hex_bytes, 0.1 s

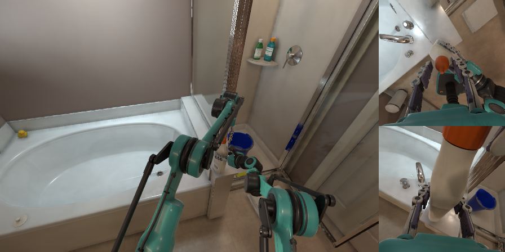R 185 798 696, -46 50 73, 85 0 53, 48. L 188 669 693, 0 100 0, 98 0 -20, 52. Camera 1597, 0 64 77, 100 0 0

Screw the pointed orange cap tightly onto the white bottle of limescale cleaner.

800800800800800800AB37FD7FC80080281A7E6942
